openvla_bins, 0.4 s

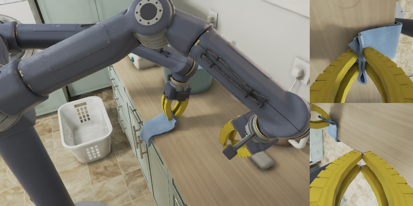R 205 111 714, -24 36 90, 48 85 -21, 0. L 66 56 1042, -16 82 55, -92 7 -38, 3. Camera 740, -7 -78 -63

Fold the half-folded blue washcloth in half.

128 128 128 128 128 128 3 145 123 133 134 138 115 6
